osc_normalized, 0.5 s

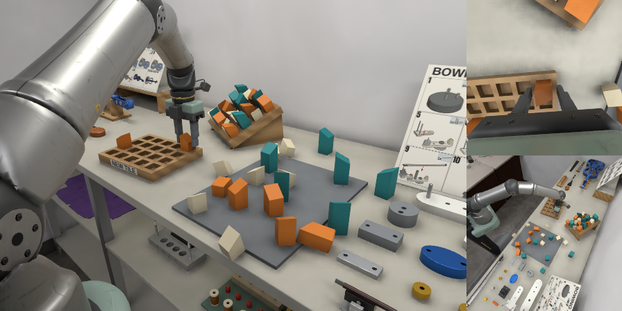R 632 -336 58, -1 1 -100, -86 -51 0, 50. Base. Camera -256 -128 406, 85 -34 -41, -38 -92 -4

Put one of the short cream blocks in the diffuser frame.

[-0.052, -0.009, 0.388, -0.034, 0.022, 0.042, 0.09, 0.000, 0.000, 0.000]
